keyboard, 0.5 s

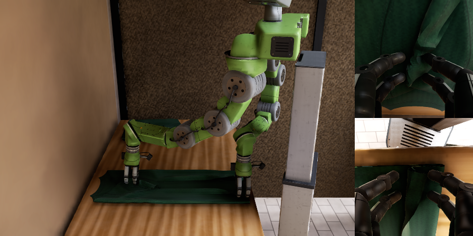R 258 894 1362, 0 100 0, -4 0 -100, 43, tips 18 -30 147, 18 29 147, -18 29 146, -18 -29 147. L -236 896 1481, -10 99 0, -4 0 -100, 27, tips 18 22 147, 18 -21 146, -18 -21 146, -18 21 146. Base. Camera 1731, -1 37 93, 100 3 0

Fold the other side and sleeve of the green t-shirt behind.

R> r7 w2 x1 thumb 0 1 0 index 0 -2 -1 middle 0 -2 0 ring 0 2 -1 L> d1 w17 j4 thumb 0 -1 0 index 0 1 0 middle 0 1 0 ring 0 -2 0
